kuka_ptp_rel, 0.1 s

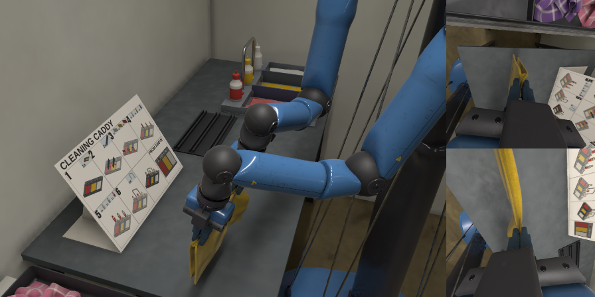R joints -36 7 105 -14 -110 -14, 434 -23 1012, 17 -17 -97, 68 -69 24, 6. L joints -8 18 91 8 -98 54, 575 116 1014, 17 -17 -97, 68 -69 24, 8. Torso joints 831. Base. Camera 749 770 1708, -27 -78 -56, -95 33 0

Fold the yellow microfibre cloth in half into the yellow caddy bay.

R: PTP_REL {A1 0.10, A2 -0.25, A3 0.40, A4 0.04, A5 -0.03, A6 -0.10}
R: GRIP(4.5)
L: PTP_REL {A1 -0.22, A2 -0.10, A3 0.28, A4 -0.13, A5 -0.11, A6 0.20}
L: GRIP(6.5)
SET_base({forward -2.3, left -2.8, turn_left -0.65})
